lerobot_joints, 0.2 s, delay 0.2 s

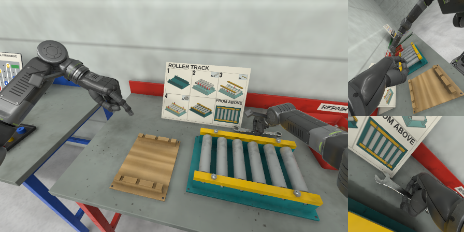R joints 84 19 -105 33 87 -38 22, 731 -245 15, 0 0 -100, 100 0 0, 5, tips 18 32 107, 19 60 108, 6 44 64, -10 43 57, -21 41 52. L joints 72 56 -43 78 121 -96 -62, 474 290 254, 0 -26 -97, 0 97 -26, 0, tips 32 -78 95, 28 -109 121, 5 -40 64, -10 -38 59, -22 -37 55. Torso joints 277. Base. Camera 106 19 571, 76 16 -63, 20 -98 -1
{"right_j1.pos": 84.2, "right_j2.pos": 18.8, "right_j3.pos": -104.6, "right_j4.pos": 32.9, "right_j5.pos": 86.7, "right_j6.pos": -38.2, "right_j7.pos": 21.9, "right_grip.pos": 5, "right_thumb_x.pos": 17.9, "right_thumb_y.pos": 32.3, "right_thumb_z.pos": 106.5, "right_index_x.pos": 18.6, "right_index_y.pos": 59.9, "right_index_z.pos": 107.6, "right_middle_x.pos": 6.4, "right_middle_y.pos": 44.2, "right_middle_z.pos": 64.2, "right_ring_x.pos": -10.2, "right_ring_y.pos": 42.6, "right_ring_z.pos": 57.5, "right_little_x.pos": -21.4, "right_little_y.pos": 41.2, "right_little_z.pos": 52.0, "left_j1.pos": 72.1, "left_j2.pos": 55.6, "left_j3.pos": -42.7, "left_j4.pos": 78.3, "left_j5.pos": 121.2, "left_j6.pos": -95.8, "left_j7.pos": -61.7, "left_grip.pos": 0, "left_thumb_x.pos": 32.4, "left_thumb_y.pos": -78.2, "left_thumb_z.pos": 94.7, "left_index_x.pos": 28.4, "left_index_y.pos": -109.4, "left_index_z.pos": 121.4, "left_middle_x.pos": 5.4, "left_middle_y.pos": -40.3, "left_middle_z.pos": 63.9, "left_ring_x.pos": -9.9, "left_ring_y.pos": -37.8, "left_ring_z.pos": 58.9, "left_little_x.pos": -21.9, "left_little_y.pos": -37.2, "left_little_z.pos": 54.7, "t1.pos": 277.2, "forward.pos": 0.0, "left.pos": 0.0, "turn_left.pos": 0.0}

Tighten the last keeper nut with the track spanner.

{"right_j1.pos": 85.1, "right_j2.pos": 19.6, "right_j3.pos": -104.5, "right_j4.pos": 34.2, "right_j5.pos": 86.4, "right_j6.pos": -38.9, "right_j7.pos": 22.3, "right_grip.pos": 1, "right_thumb_x.pos": 17.6, "right_thumb_y.pos": 34.0, "right_thumb_z.pos": 104.9, "right_index_x.pos": 19.1, "right_index_y.pos": 55.1, "right_index_z.pos": 105.2, "right_middle_x.pos": 6.4, "right_middle_y.pos": 44.1, "right_middle_z.pos": 64.3, "right_ring_x.pos": -10.7, "right_ring_y.pos": 42.4, "right_ring_z.pos": 56.7, "right_little_x.pos": -21.0, "right_little_y.pos": 41.1, "right_little_z.pos": 52.1, "left_j1.pos": 72.0, "left_j2.pos": 55.6, "left_j3.pos": -42.7, "left_j4.pos": 78.3, "left_j5.pos": 121.2, "left_j6.pos": -95.8, "left_j7.pos": -61.7, "left_grip.pos": 0, "left_thumb_x.pos": 32.3, "left_thumb_y.pos": -78.0, "left_thumb_z.pos": 94.3, "left_index_x.pos": 28.3, "left_index_y.pos": -109.0, "left_index_z.pos": 121.5, "left_middle_x.pos": 5.4, "left_middle_y.pos": -40.3, "left_middle_z.pos": 64.0, "left_ring_x.pos": -9.7, "left_ring_y.pos": -37.2, "left_ring_z.pos": 58.4, "left_little_x.pos": -21.5, "left_little_y.pos": -37.3, "left_little_z.pos": 55.0, "t1.pos": 277.3, "forward.pos": -0.1, "left.pos": 0.0, "turn_left.pos": 0.0}
